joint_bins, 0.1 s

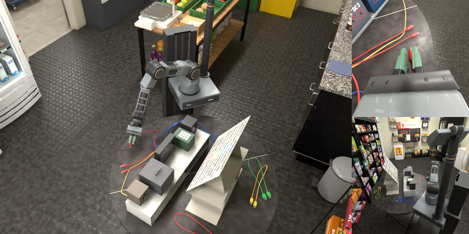R joints 71 59 100 131 50 4, 344 -505 90, 77 -48 -42, -43 -88 20, 12. Torso joints 520. Base. Camera 1545 -642 1535, -66 24 -72, 33 94 1

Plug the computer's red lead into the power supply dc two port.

127 130 123 116 129 129 0 128 128 128 128
